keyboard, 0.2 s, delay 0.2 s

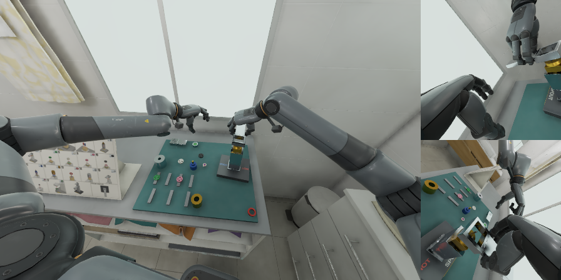R 128 387 469, 5 96 28, -97 -2 24, 34, tips 17 21 123, 26 72 124, 6 72 124, -14 43 56. L -51 390 533, 24 94 24, -67 34 -66, 69, tips 17 -4 124, 27 -89 124, 6 -89 125, -13 -40 66. Base. Head 15 43. Camera 598, 0 68 74, 100 0 0

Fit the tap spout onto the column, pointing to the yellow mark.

R> a1 f3 s1 i1 l1 x15
